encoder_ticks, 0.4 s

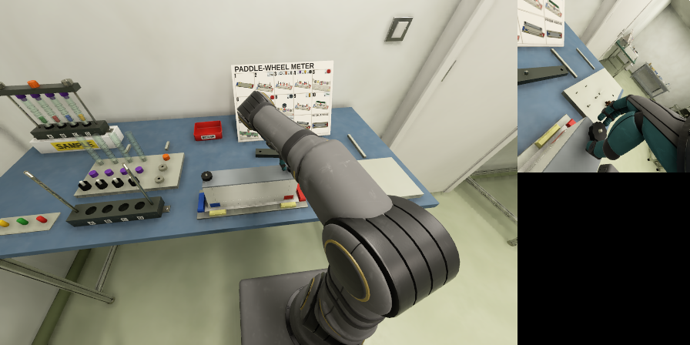R joints 38 -4 55 101 -32 91 106, 392 6 138, -1 0 -100, 4 -100 0, 36, tips 13 15 104, 20 63 105, 5 64 105. Torso joints 408. Base. Head -7 47. Camera 19 149 529, 68 -8 -73, -12 -99 0
2485,1999,2675,3202,1684,3086,3256,36,13,15,104,20,63,105,5,64,105,408,0,0,2048,1970,2584

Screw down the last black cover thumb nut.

2355,1773,2421,3384,1849,2733,2701,27,13,20,104,20,59,105,5,59,105,408,0,0,2048,1971,2584
